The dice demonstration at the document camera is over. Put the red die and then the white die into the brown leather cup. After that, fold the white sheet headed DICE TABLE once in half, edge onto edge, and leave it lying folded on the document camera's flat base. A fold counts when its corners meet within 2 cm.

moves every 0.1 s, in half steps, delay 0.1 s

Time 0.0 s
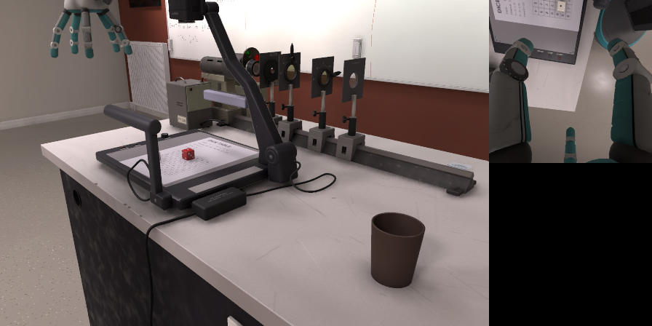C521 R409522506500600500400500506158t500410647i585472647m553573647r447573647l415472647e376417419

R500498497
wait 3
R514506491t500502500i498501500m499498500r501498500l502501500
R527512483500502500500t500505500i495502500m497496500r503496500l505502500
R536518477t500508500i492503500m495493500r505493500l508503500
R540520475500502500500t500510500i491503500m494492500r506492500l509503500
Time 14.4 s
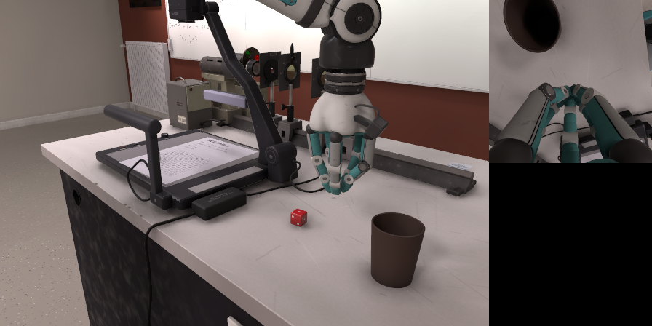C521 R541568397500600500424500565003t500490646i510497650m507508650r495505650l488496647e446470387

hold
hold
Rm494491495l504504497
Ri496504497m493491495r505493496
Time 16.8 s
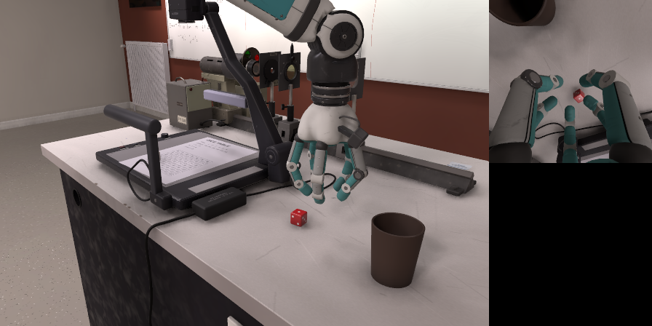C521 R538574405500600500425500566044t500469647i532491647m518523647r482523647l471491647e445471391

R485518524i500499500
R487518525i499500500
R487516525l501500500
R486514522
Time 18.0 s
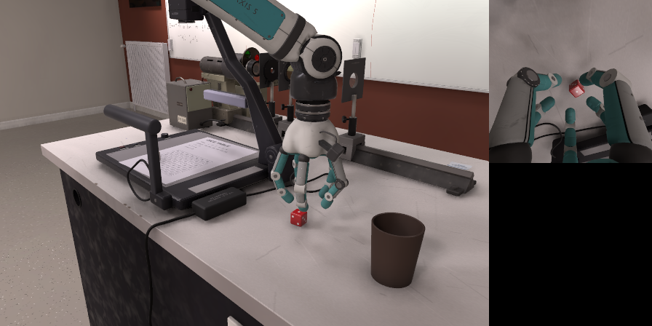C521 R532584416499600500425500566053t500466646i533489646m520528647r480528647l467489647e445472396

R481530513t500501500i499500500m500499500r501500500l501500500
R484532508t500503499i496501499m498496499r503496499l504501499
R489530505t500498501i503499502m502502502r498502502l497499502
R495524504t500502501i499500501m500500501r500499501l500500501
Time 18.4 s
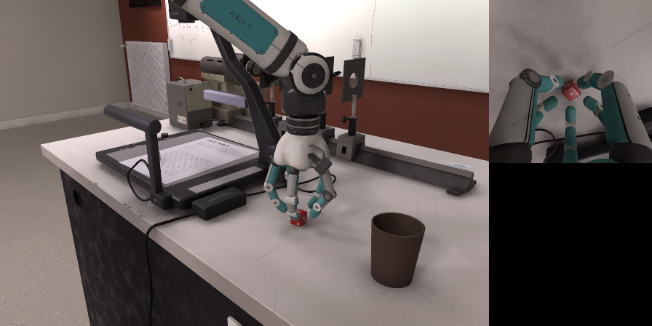C521 R529590418499600500425500567043t500469645i528491645m517523645r483523645l472491645e445473398

R497520500t500502499i497501499m498498499r501498499l503501499
R496512499t500499501i501500501m500500501r500500501l500500501
Rt500499501i501500501
Rt500505499i494502498m496495498r504495498l506502498
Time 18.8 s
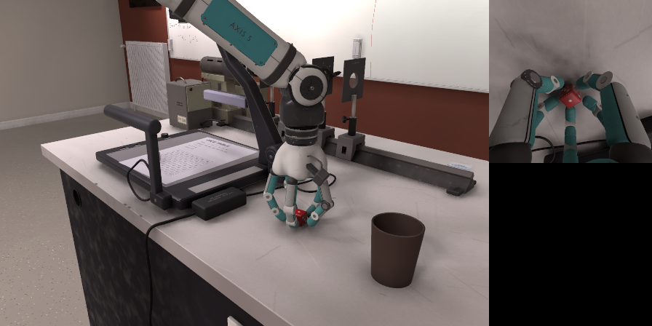C521 R529594419499600500425500567042t500470645i527491645m517523645r483523645l473491645e445476398

R498498499t500501500i500500501m500499500r501500500l501500500
Rt500503500i497501500m498497500r502497500l503501500
R498498499t500503501i498501501m499499501r501498501l502501501
Ri496501501m498497501
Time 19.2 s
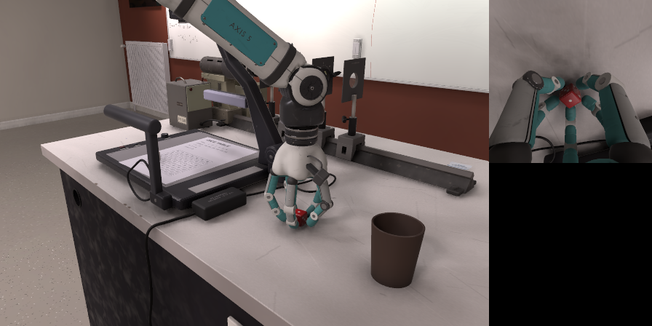C521 R529594419500600500425500567038t500472646i526492646m516521646r485521646l475492646e445477398

Rt500504500i496501500m497497500r502497500l504501500
Rt500505500i495502500m497496500r503497500l504501500
Rt500505500i495502500m497496500r503497500l504501500
Rt500505500i495502500m497496500r503496500l504502500
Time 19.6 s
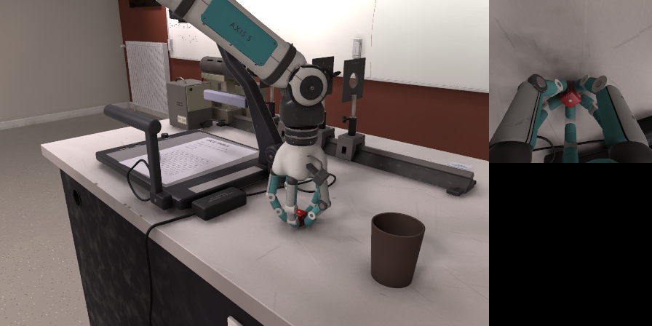C521 R529594419500600500425500567028t500478647i521493647m513518647r487518646l479493646e445477398

Rt500500499i500500499m499498500r499500500l504502500
Rt500499499i500500499m500500499r500500499l504502500
Rt500505498i493502497m497495497r504495497l504501498
Rt500511495i485505493m492488493r509488493l511503493
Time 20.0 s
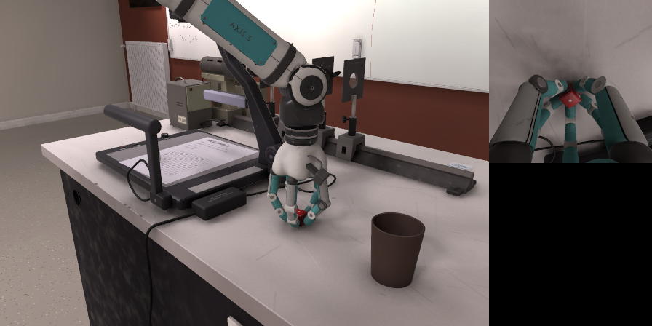C521 R529594419499600500425500567027t500478646i521493647m512517647r487518647l482494647e445476398

Rt500514494i481506490m489485491r511485491l515505490
hold
Ri483505491m493486492r506487493
Rr504487494
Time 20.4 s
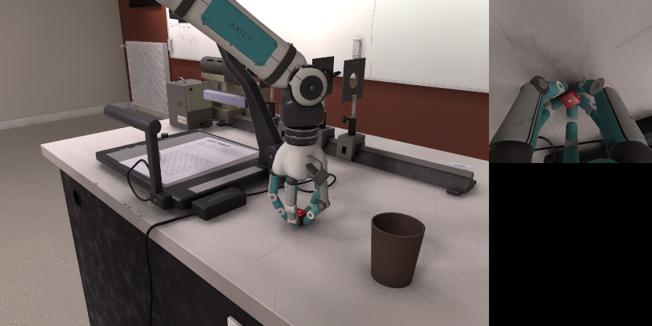C521 R529594419499600500425500567021t500480646i518495646m509515646r492516645l483495646e445477398

hold
R498494499
R501482496
R504464491i483504491m495486492r503486493l515504492
R509440484
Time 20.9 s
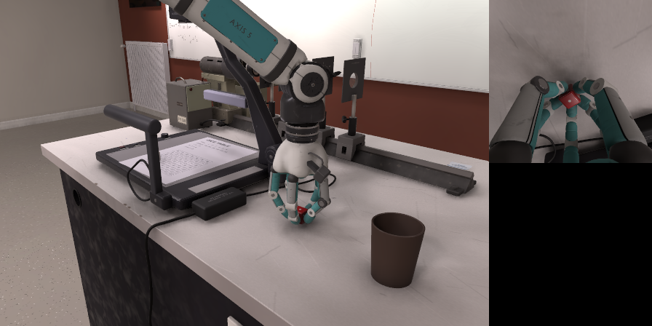C521 R529592418500600500425500567021t500480647i518495646m509515646r491515646l482495646e445476398

R514422478
R524414463
R534418450t500514493m496485493r502486494l515505492
R546432437500504500500
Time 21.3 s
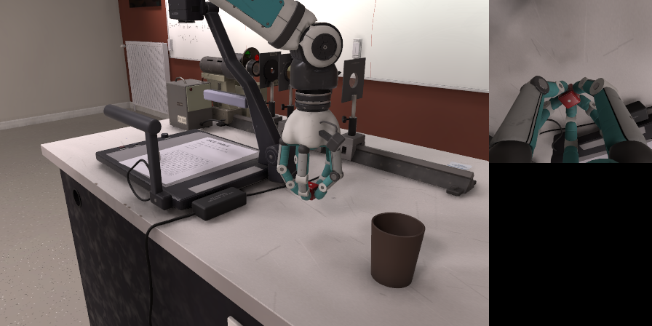C521 R533576412500600500425500567021t500479647i518495647m509515646r491515645l482494646e444468395

R553450427500510500500
R551474426500510500500i482504490m496484492r503485493l516506491
R548488434500508500500t500515492
R545492438500506497500t500517491i479505488m495482490r504482491l519507489
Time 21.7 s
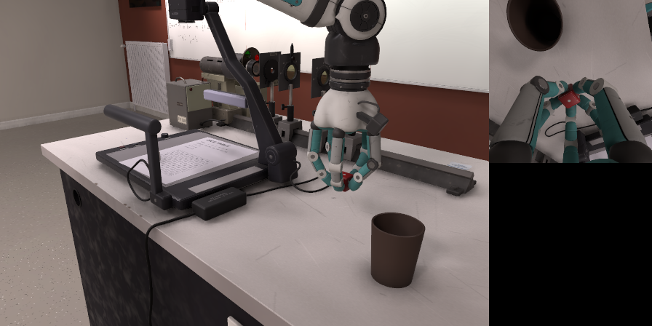C521 R545567397500600500429499571021t500479647i518494647m509515646r491515646l482494646e447474387

R543492437499506492500t500518490i477505486m493480488r505481489l521508487
R539490439499506487500t500519490r505480489
R530492452501506488500m494480488
R519494470500504490500r504481489
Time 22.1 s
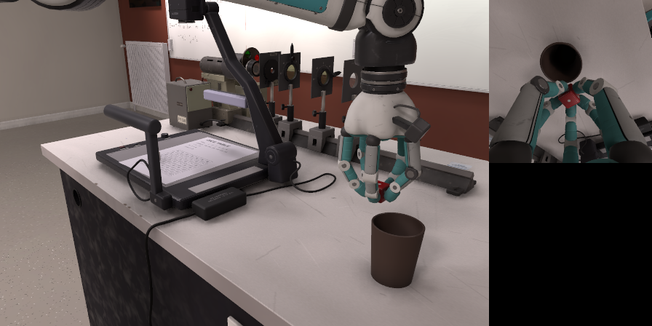C521 R554566384506600500433504574021t500479647i518494646m509514646r491514646l482494646e449488381

R507498487
hold
Rt500519489m495480489
hold
Rm496480489r503481490
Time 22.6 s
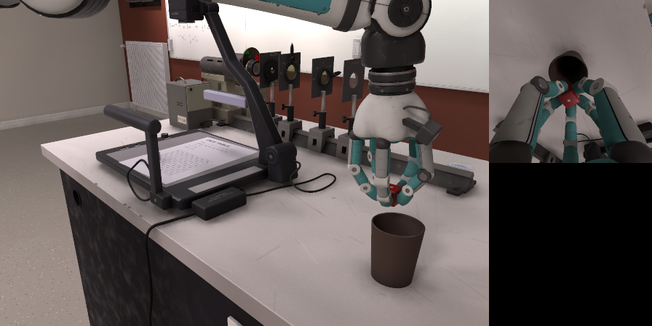C521 R556565381508600500434506575020t500479647i518494646m509514646r491514645l482494646e450490379

hold
R493498503
hold
hold
Rm497480490r502481490
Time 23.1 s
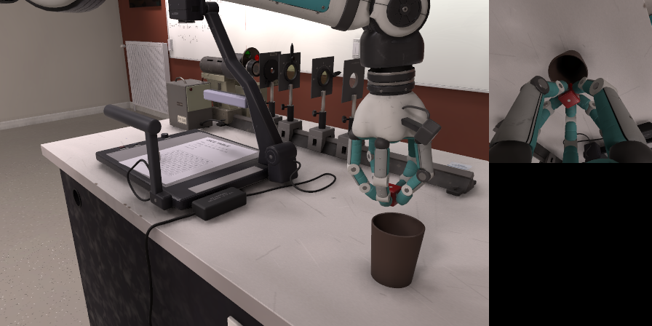C521 R556565381509600500434506575021t500479647i518494646m509514646r491514645l482494646e449489379

hold
hold
R500504493501500498500r501480490l521509486
R505512484501500496500
R506522477500500493500
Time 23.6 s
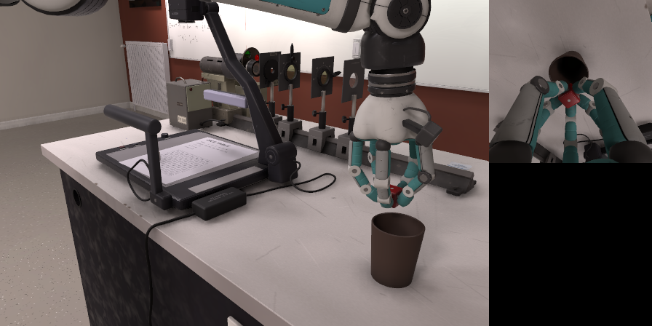C521 R557567380509600500434506575021t500479647i518494646m509514646r491514645l482494646e450490379

R508526479500500493500
R505526486t499520488m498480489r500481490
R499526494500500497500t500518490i479505488m495484491r504484492l519508488
R498516499t500508496i490502495m498492496r501493497l509504495
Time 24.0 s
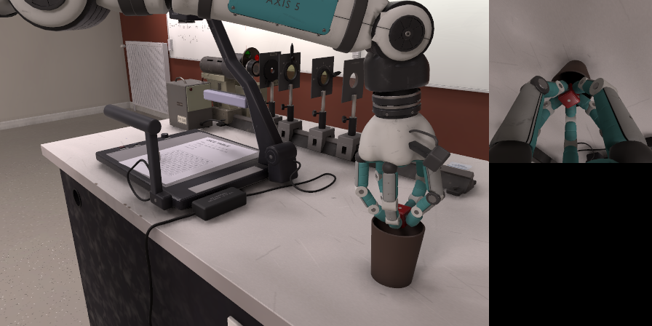C521 R559572376513599500434508575021t500479647i518494646m509514646r490514645l482494646e450494377

Rt500499500i500499500m500499500r500499500l500499500
Rm501500500r499500500
Rt500499500i501500500m501500500l499500500
Rm501501499r499500499
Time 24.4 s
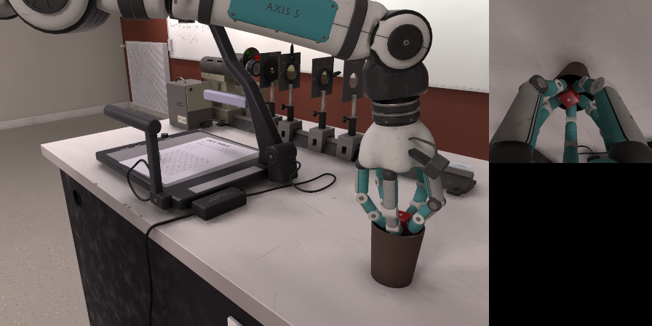C521 R559574376513599500434509575024t500477647i519493647m509516646r490515646l481493647e450495377

Rt500499499i501500499m502501499r498501499l499500499
Rt500499499i502499499m502502500r498502500l498500499
Rt500499499r498502500
Rt500499500i501500500r499501500l499500500
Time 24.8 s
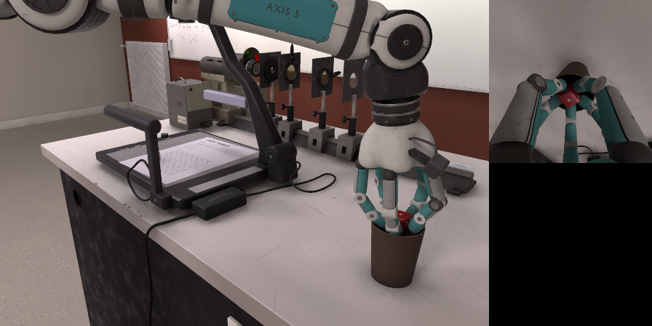C521 R559574376513599500434509575027t500476647i521493646m511517646r489517645l479493646e450495377

Rt500501500i501500500m502502500r499501500
Rr498501500l499500500
Rr498501501
Rm501501501r499501501l499500501
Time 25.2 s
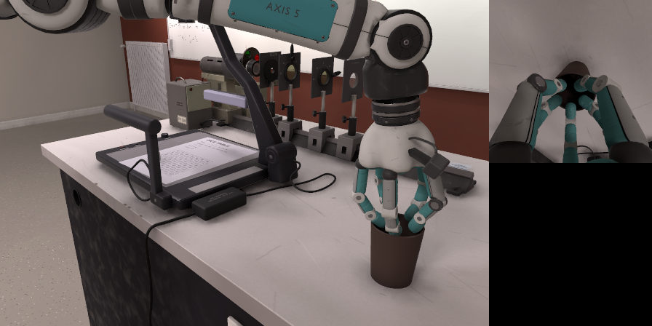C521 R559574376514599500434509575029t500476646i522493646m512518646r488518645l479493646e450495377

hold
Rm501500501
R493486503
R492470504t500499500i501500500m502501500
R481454516500498500500t500496500i504499500m503504500r497504500l496499499
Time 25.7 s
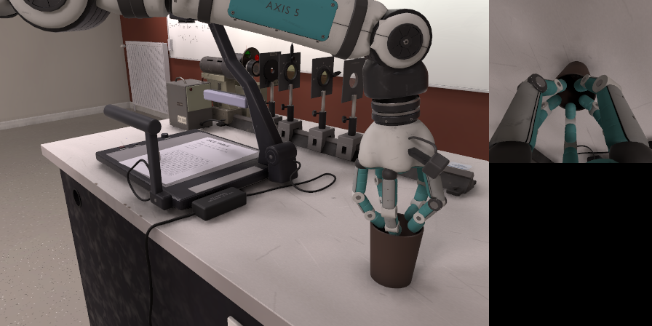C521 R559574376513599500434509575030t500477646i522493646m513519646r487519646l477493647e450493377

R468448531500496500500t500492500i508498500m505507500r495506500l493497500
R450456553499490502500t500490500i510497500m506508500r494509500l490496500
R434480568498484506500t500492500i508497500m505507500r495507500l491497500
R425496579498482506500
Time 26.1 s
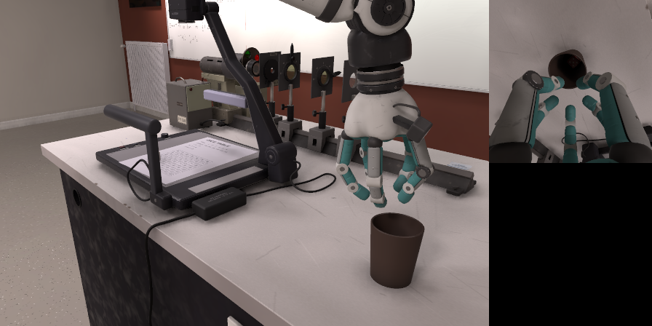C521 R553564383513599500431509572045t500469646i528491646m518524646r483524646l472491647e447472380

R424500581498482506500
R424500581500482507500l499500500
R424500581500482507500
R424500581498482506500
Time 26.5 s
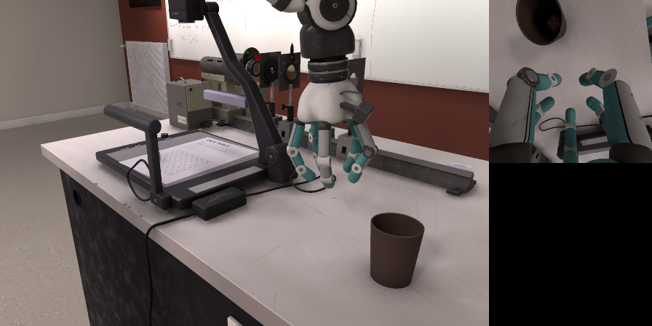C521 R539564398510600501423507563054t500465646i533489646m521528647r480528646l466489646e440456388

R424502581498482506500
R424502578500482507500
R422502577500482507500
R422502577500482507500
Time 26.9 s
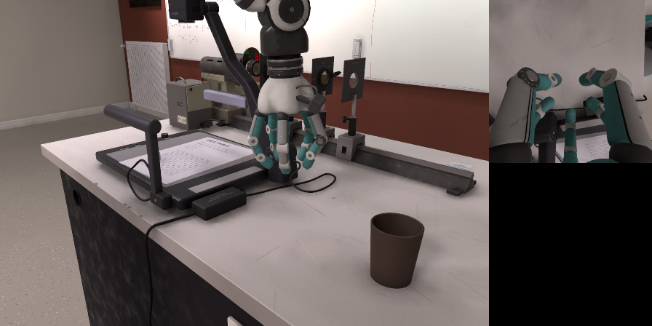C521 R521565418505600500414504551055t500465646i533489646m521529647r480528646l466489646e434448396

R422502577498482506500
R421504576499486504500
R419506575500490503500
R418504572502492501500
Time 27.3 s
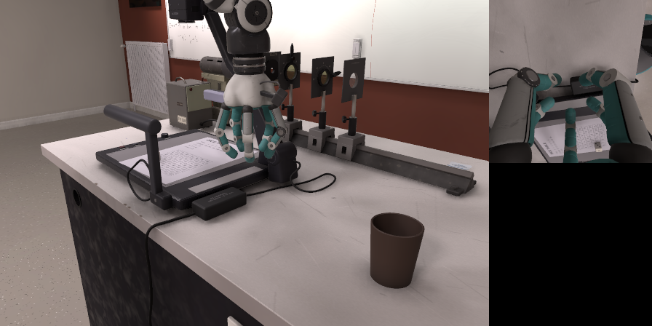C521 R504566435501600500408501540055t500465646i533489646m521529647r480528646l466489646e428442405

R417504571502492501500
R417504571500492500500
R417506571500492500500
R417506571502492501500
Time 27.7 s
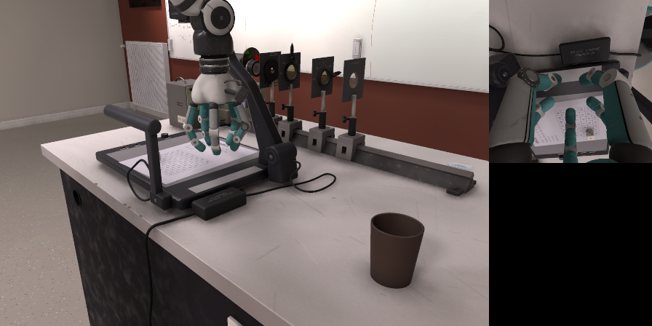C521 R487567452500600500406501534055t500465646i533489646m521529647r480528646l466489646e420438412

R415508570502492501500
R415508570500492500500
R415506570500490500500
R419506565502492501500
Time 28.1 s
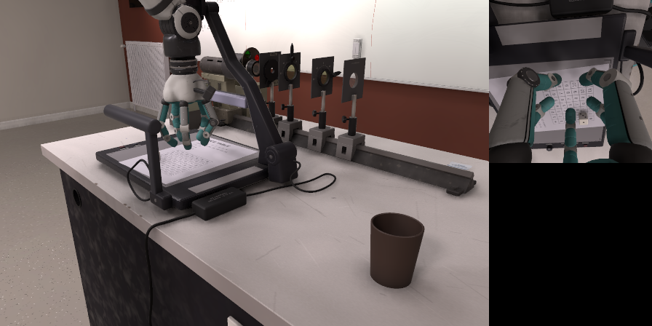C521 R469569468501600500404501528055t500465646i533489646m521529647r480528646l466489646e412436420

R427506556502494501500
R443504545502494501500
R461502531
R478500516500498500500
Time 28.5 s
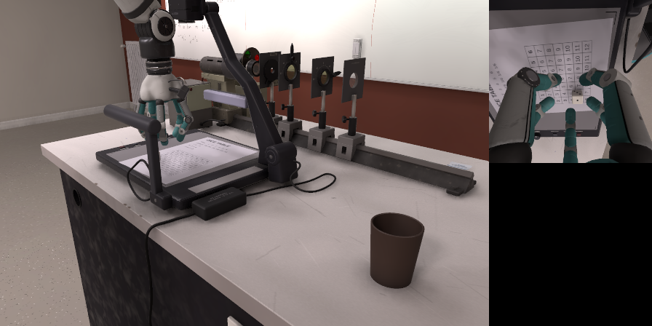C521 R454571481500600500403500523055t500465646i533489646m521529647r480528646l466489646e406436427

hold
R498498499
hold
hold
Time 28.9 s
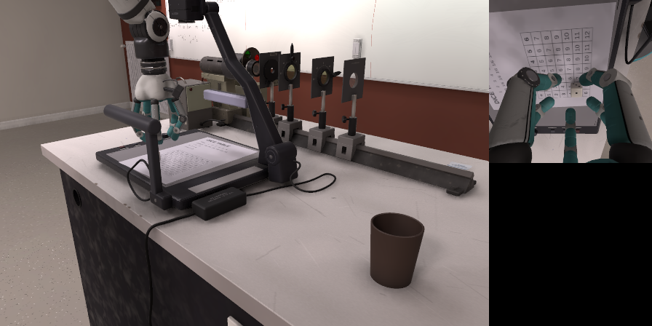C521 R451571483501600500402501522055t500465646i533489646m521529647r480528646l466489646e404436428

hold
hold
R501498496
hold
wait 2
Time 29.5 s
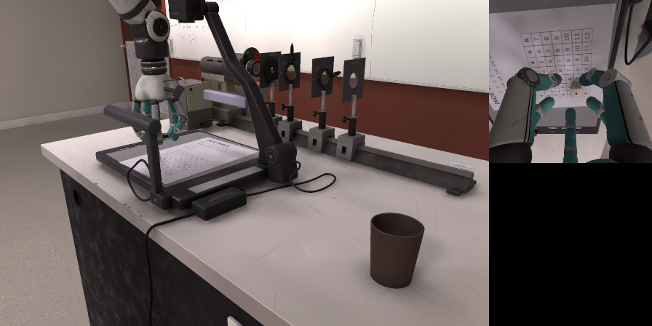C521 R451571483500600500402500522055t500465646i533489646m521529647r480528646l466489646e405436428

R489510502500498500500t500502500i498501500m499498500r501498500l502501500
R481522506500494500500t500504499i495502499m497495499r503496499l505501499
R474530508500492500500t500501500i500500501m499499500r500499500l501500500
R471534509502492501500t500502499i498501499m498498499r502498499l503501499
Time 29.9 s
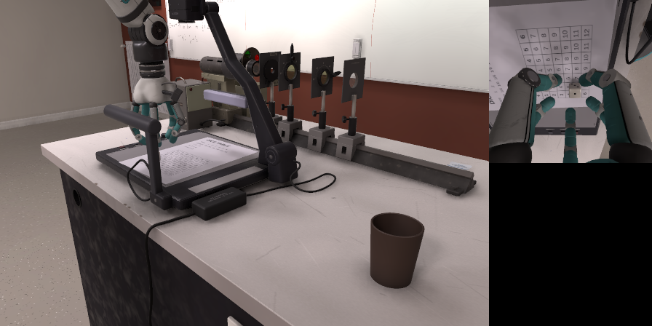C521 R450574484500600500402500520051t500466646i532490646m520527646r480527646l468490646e404437430

R476536505t500500501i501500501m500501501r499501501l500500501
R488532503i499500501m500499501r500500501
R494528501t500503501i497501501m498498501r502498501l503501501
R498522499t500504499i494502498m496495498r504495498l506502498
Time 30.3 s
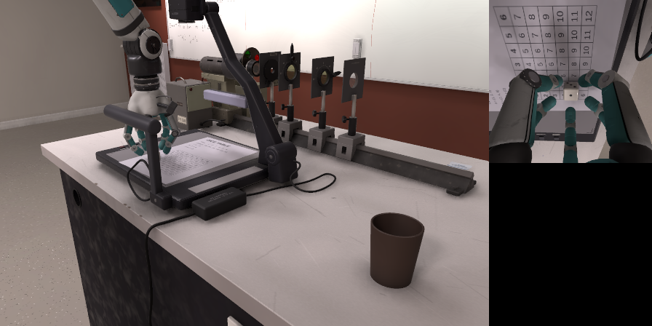C521 R445582485500600500401500516050t500467647i531490647m519526647r481527647l469490647e405441433

R497512498t500502500i498501500m499498500r501499500l502501500
R497504498t500502499i497501499m498497499r501498499l503501499
Rt500501501i501500501m501501501r500500501l499500501
R500498497t500501500i499500500m499499500l501500500
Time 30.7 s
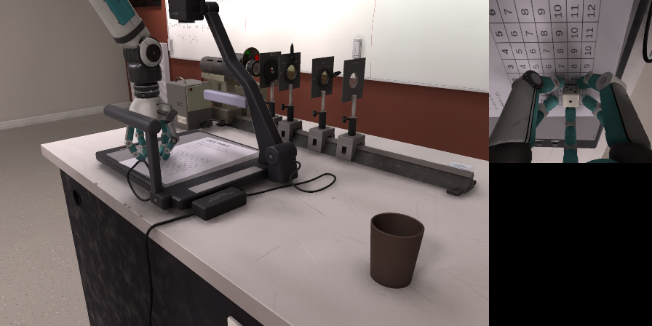C521 R445585486500600500401500516042t500470646i527491646m517523646r483524646l473491646e405443434

Rt500504500i496501500m498497500r502497500l504501500
Rt500505500m497496500r503496500
Rt500505500i495501500m497496500r503496500l504501500
Rt500505500i496501500m497496500r503496500l504501500
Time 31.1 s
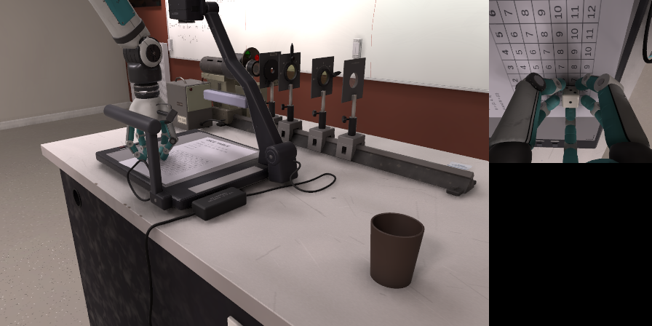C521 R445585485500600500401500516034t500475647i524492646m514520647r485521646l476492646e406443434

Rt500505500i496502500m497496500r503496500l504501500
Rt500505500i495502500m497496500r503496500l504502500
Rt500501500i495502500m498498500r503496500l504502500
Ri498501500m500500499r500500499l504502500
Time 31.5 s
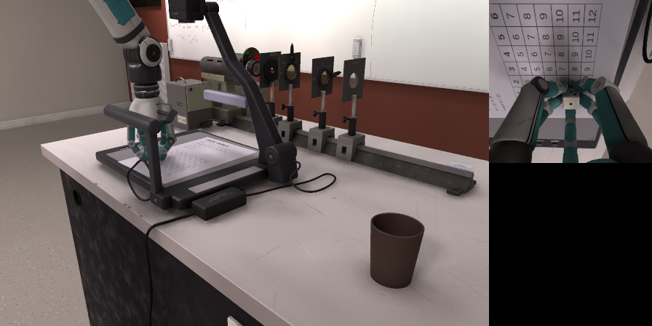C521 R445585485500600500401500516026t500480647i519493647m512517647r487518647l480494646e406443434

Rt500502499m499498499r502498499l501500500
Rt500509497i490504495m493491495r507491495l508503496
Rt500514493i483506490m489484490r512484490l516505491
Rt500515492i480507487m487482488r513482487l519506488
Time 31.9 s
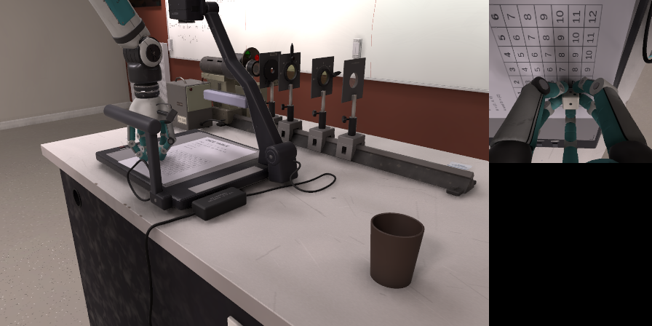C521 R445585485500600500401500516024t500481647i518494647m511516647r488517647l482494647e406443434

Ri482507488r514481487
Rl519506488
Ri483508489m487484488r514481487
Rt500514492r514480486
R501496498i482509489m486483487l520507487
R506484495i482509488
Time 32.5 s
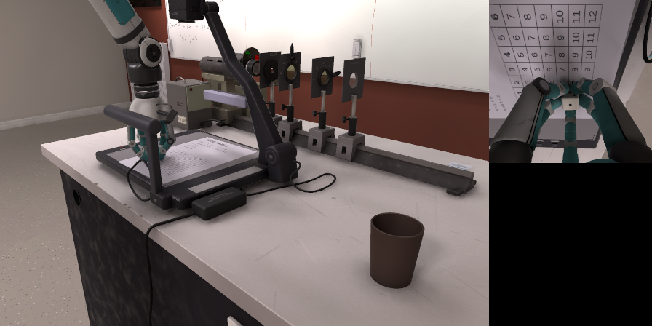C521 R445585485500600500401500516022t500483646i516493646m511515646r488517647l482494646e406443434

R517468490i482510488r515479485
R535456476
R554452463m485483487r514480486
R570464447500506500500
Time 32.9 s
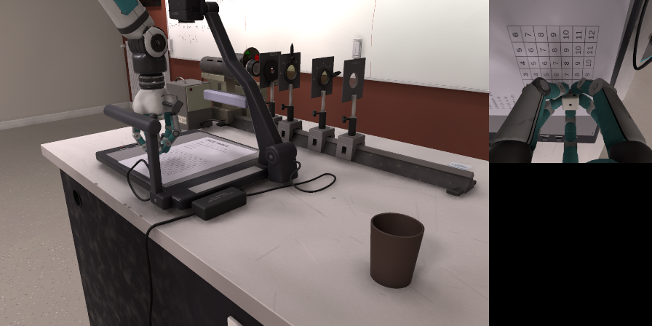C521 R451578482500600500401500516022t500483646i516493646m511515646r488517647l482494646e406440431

R578482436498512499500
R582494428498512499500
R582496428500510500500
R582496428500510500500
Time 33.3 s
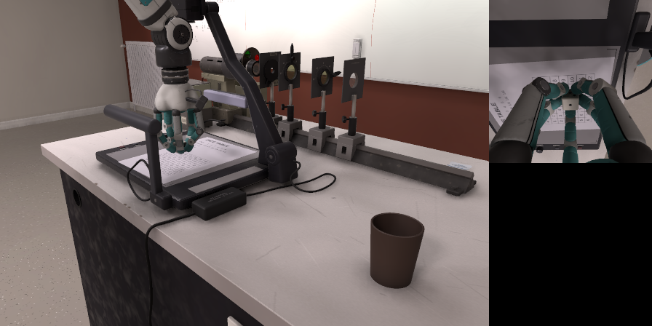C521 R468575468500600500403500524022t500483646i516494645m511515646r488517647l482494646e413438423

R582496428498510499500i483510488l521508486
R580496427498510499500
R580494427500510500500
R578494426501512498500
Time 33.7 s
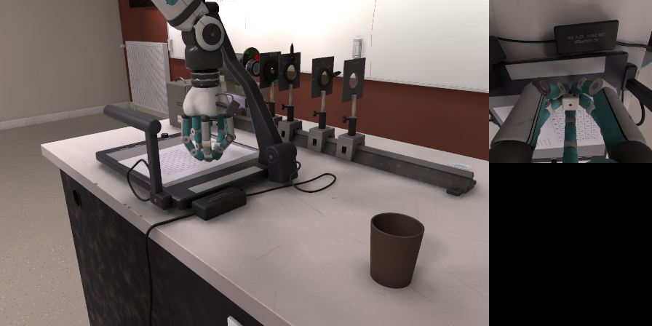C521 R483574455499600500405500530022t500483646i516494645m511515646r488517647l482494646e421441415

R578494426500512497500
R577492425498510499500i483511488
R577490425500510500500
R575490423500514500500
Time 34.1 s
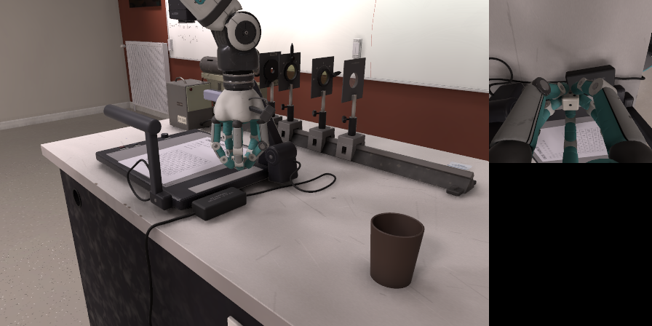C521 R503573436499600500408499539022t500483646i516494645m511515646r488517647l482494646e429446407

R575490421498518499500
R575490421500518497500i484511489r515479485
R572490421500518497500
R572488421500518500500
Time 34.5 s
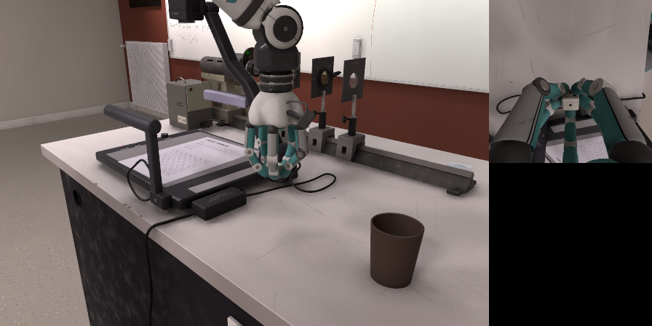C521 R520571419500600500413500550022t500483646i516494645m511515646r488517647l482494646e436452398

R572486421500520500500
R570486420498520499500
R569486419500518497500
R565488424501516498500
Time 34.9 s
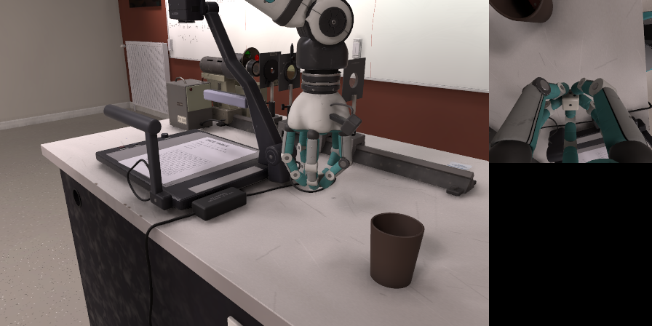C521 R535569402499600500422500562022t500483646i516494645m511515646r488517647l482494646e443462390

R563488427500516500500
R556488432500516497500
R552490439500514493500
R541490450500512490500
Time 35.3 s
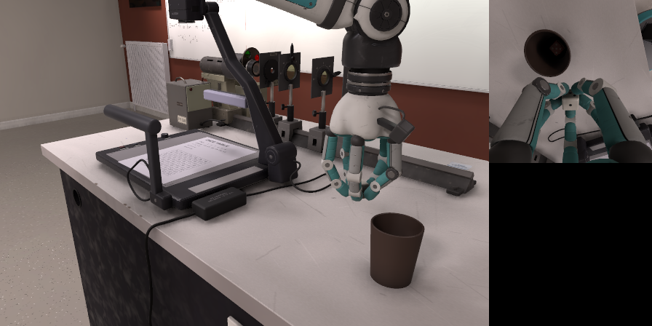C521 R549567386500600500430500571022t500483646i516494645m511515646r487517647l482494646e448479382

R529492464500510490500t499513493i485511490m484483486l521509486
R515492479499506492500
R504496491
R498496499500500497500
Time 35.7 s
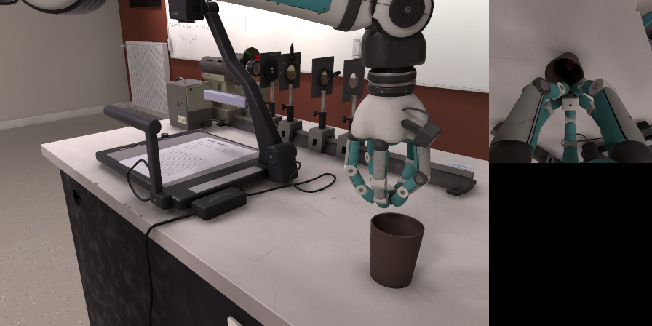C521 R555565379506600500434504575022t500483646i516494646m510515646r487517647l482494646e450489378

hold
hold
hold
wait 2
R493498503
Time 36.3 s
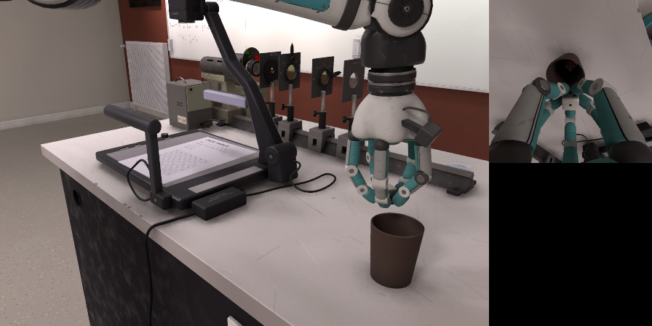C521 R555565379507600500434505575022t500483646i516494646m510515646r487517647l482494646e449488378

hold
hold
Rt499512493i486512490m485483487r516479484l521510485
hold
